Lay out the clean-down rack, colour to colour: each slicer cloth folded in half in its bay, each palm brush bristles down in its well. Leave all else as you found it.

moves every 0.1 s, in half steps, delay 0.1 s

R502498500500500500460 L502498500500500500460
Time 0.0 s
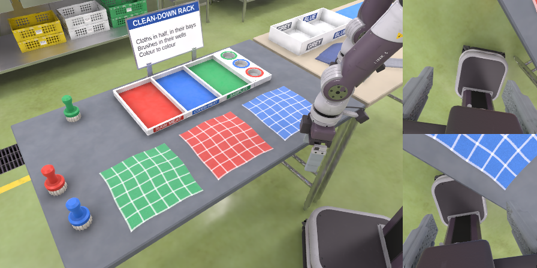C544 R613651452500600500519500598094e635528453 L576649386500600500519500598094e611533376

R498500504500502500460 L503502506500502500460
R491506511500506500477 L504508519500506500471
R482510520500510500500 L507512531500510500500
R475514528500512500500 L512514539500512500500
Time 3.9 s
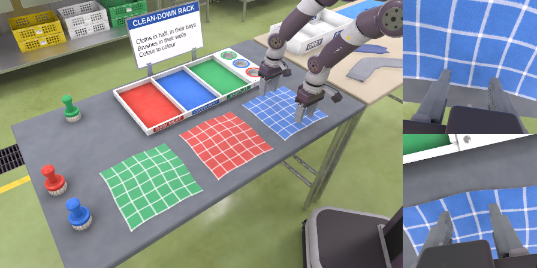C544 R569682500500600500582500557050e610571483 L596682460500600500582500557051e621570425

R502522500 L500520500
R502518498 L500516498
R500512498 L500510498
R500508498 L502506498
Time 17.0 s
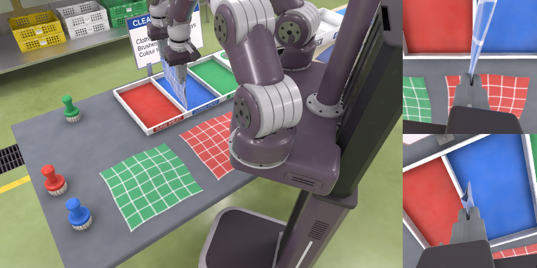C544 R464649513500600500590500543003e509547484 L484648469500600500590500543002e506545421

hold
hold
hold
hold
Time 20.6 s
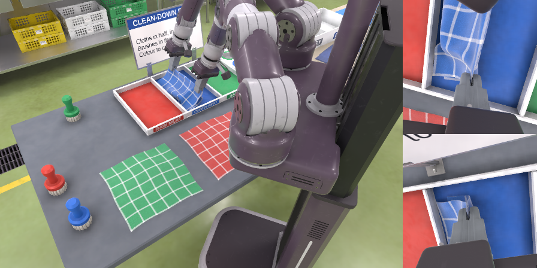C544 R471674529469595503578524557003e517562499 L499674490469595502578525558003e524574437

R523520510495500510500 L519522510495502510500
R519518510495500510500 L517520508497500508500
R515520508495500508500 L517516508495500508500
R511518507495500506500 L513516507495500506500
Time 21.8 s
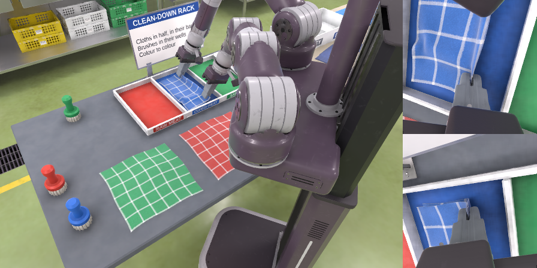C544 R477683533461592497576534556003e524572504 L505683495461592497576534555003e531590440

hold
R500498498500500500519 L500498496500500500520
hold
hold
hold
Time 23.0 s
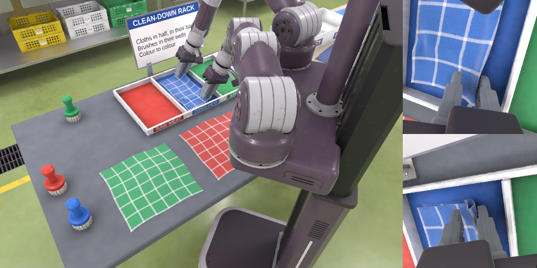C544 R477683534461592497576534556022e524572504 L506683495461592497576534555023e531590440

R506494501 L506494501502500498500
R506488501500500498500 L506490501
R508482503502500496500 L508484501502500496500
R510478505505500494500 L510480503505500494500
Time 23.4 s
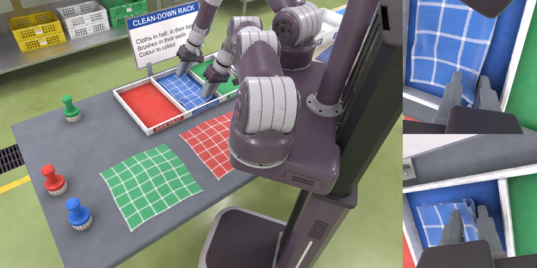C544 R478682534462592497576533556022e524570504 L506682496462592498576533556023e531588440

R510476503505500492500 L508478503505500494500
R508476501505500492500 L508476501505500492500
R504470500507500491500 L506470499507500491500
R504466500509500487500 L504464498509500489500
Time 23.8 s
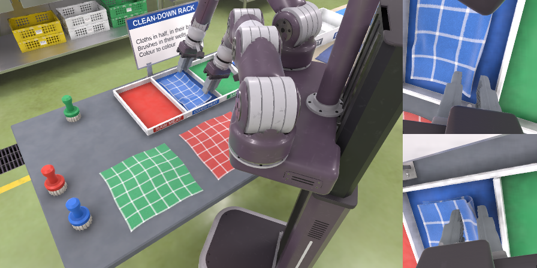C544 R480677535466594501578527557022e523564503 L508677497466594501578527557023e530581439

R504462498512498485500 L502460500510500485500
R504462498512500485500 L502458500510500483500
R504468498509500487500 L504466500509500487500
R504476498507500491500 L506478501507498491500
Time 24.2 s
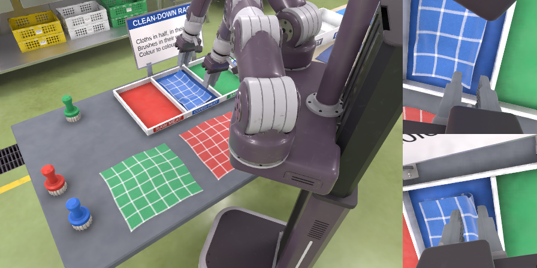C544 R481670536476597509580514559022e520556501 L509669497477597509580514558023e527570437

R502486498503500494500 L504488500
hold
hold
hold
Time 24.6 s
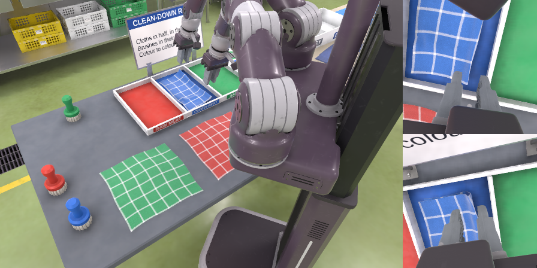C544 R481668536480597510580511559022e520554500 L509667498479597511580511559023e526569437

R503500486500500498528 L501502486500502498528
R505502474500500496500 L503504472498502496500
R504504462498500496500 L502506458499500494500
R503506452497500494500 L501510448497500494500
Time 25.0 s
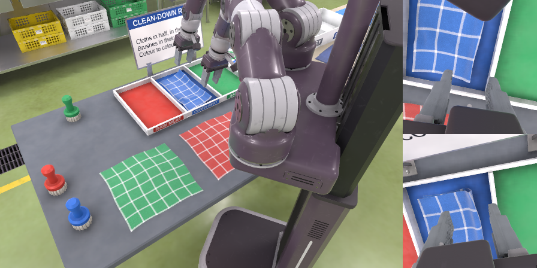C544 R481668533481598510580509559050e519554498 L509668494481598510581509558051e525566435

R504510444495500491500 L502512440495500493500
R504512438495500491500 L505512434495500491500
R505512434495500491500 L503512430495500489500
R505512432495500491500 L501512428495500489500
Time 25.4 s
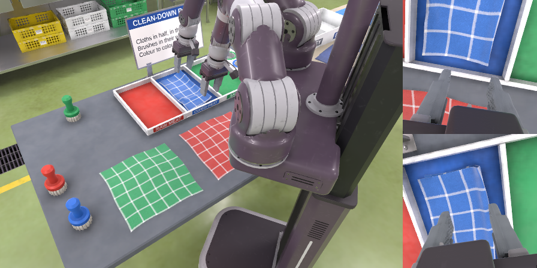C544 R482671521487599507581506558050e515553493 L510671481487599507581506558051e523560432

R503512430495500489500 L503512428493500491500
R503512430495502489500 L507512430493500491500
R507512432495502491500 L507512434495500491500
R506510438495500493500 L504508440495502491500
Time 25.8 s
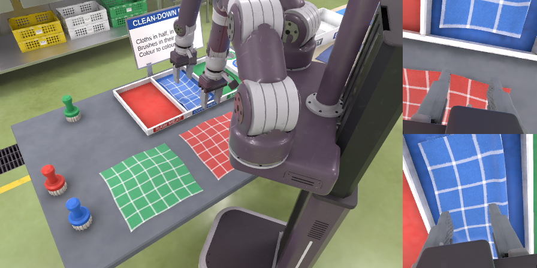C544 R483674506495600504582502557050e510553486 L510674467494600504582503558051e520557429

R505506446495500493500 L503506446495502491500
R503504454497500494500 L503504454497500494500
R501502468496500496500 L501504468496500496500
R500502480 L502502480
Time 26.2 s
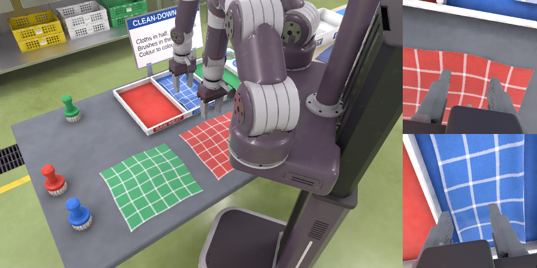C544 R483676496500600501582500557050e507554482 L511676456499600501582500557051e518555427

R501500490 L501500490
hold
hold
hold
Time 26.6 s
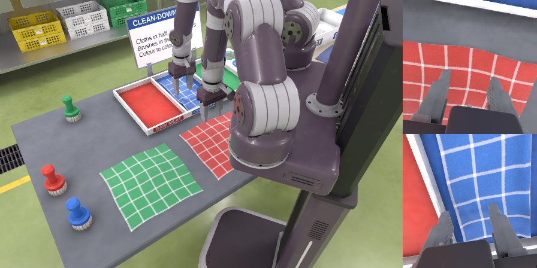C544 R483676494500600500582500557050e507554481 L511676455500600500582500557051e518555427

B497502500
B489509500
B478518500
R505494490 B467526500
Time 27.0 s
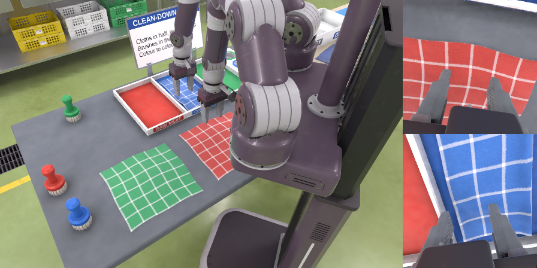C544 R486677490500600499582500557050e510554476 L513676450500600499582500557051e521555421

B459531500
B454535500
B453536500
B456534499
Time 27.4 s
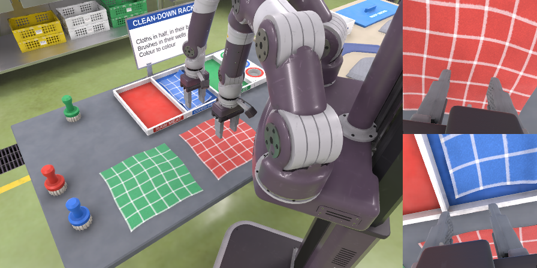C544 R499676468500600500582500557050e522554456 L527676429500600500582500557051e533555401

B462530499
B471523500
B482514500
hold
